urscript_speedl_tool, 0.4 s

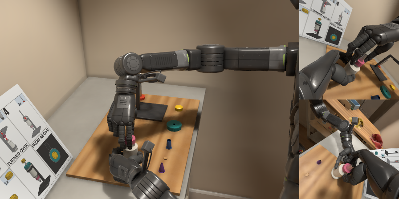R -68 575 771, 1 100 0, -15 0 -99, 44, tips 15 17 124, 24 76 125, 6 76 125, -10 40 66, -22 39 60. L -66 625 766, 19 34 92, 98 0 -20, 38, tips 15 -20 124, 24 -73 126, 6 -73 126, -10 -43 56, -22 -42 51. Base. Camera 700, 0 49 87, 100 1 0

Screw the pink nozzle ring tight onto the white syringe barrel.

speedl(in_tool([0.000, 0.000, 0.000, 0.00, 0.00, 0.00]), a=5) # right
rq_move(164) # right
set_thumb([0.000, 0.013, 0.000]) # right
set_index([-0.002, -0.013, 0.000]) # right
set_middle([0.001, -0.011, 0.000]) # right
set_ring([0.000, 0.000, 0.000]) # right
set_little([0.000, 0.000, 0.000]) # right
speedl(in_tool([0.000, 0.000, 0.000, 0.00, 0.00, 0.00]), a=5) # left
rq_move(192) # left
set_thumb([0.000, 0.000, 0.000]) # left
set_index([0.000, 0.000, 0.000]) # left
set_middle([0.000, 0.000, 0.000]) # left
set_ring([0.000, 0.000, 0.000]) # left
set_little([0.000, 0.000, 0.000]) # left
set_base([0.000, 0.000, 0.000])
